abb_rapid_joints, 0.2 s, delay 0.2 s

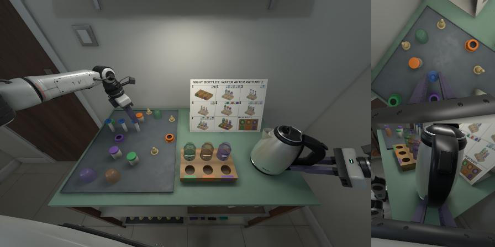R joints 75 74 -101 74 -33 57 -95, 495 -378 71, 28 67 -68, 92 -38 0, 29. L joints 91 52 -102 66 -81 71 -21, 586 396 107, 15 -9 -98, -56 -83 0, 32. Torso joints 384. Base. Head 12 44. Camera 150 17 557, 70 15 -69, 21 -98 0
T_ROB_R: MoveAbsJ [74.6,73.5,-100.7,74.0,-33.3,56.5,-95.3], vmax, fine, tool0;
T_ROB_R: g_MoveTo 28.9;
T_ROB_L: MoveAbsJ [91.5,51.9,-102.0,66.4,-81.4,71.0,-20.8], vmax, fine, tool0;
T_ROB_L: g_MoveTo 31.6;
Set_torso [384.3];
Set_base [0.0,0.0,0.0];
Set_head [11.9,44.0];

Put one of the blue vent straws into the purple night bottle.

T_ROB_R: MoveAbsJ [74.6,73.6,-100.7,74.1,-33.3,56.5,-95.3], vmax, fine, tool0;
T_ROB_R: g_MoveTo 55.3;
T_ROB_L: g_MoveTo 5.4;
Set_head [11.8,44.0];
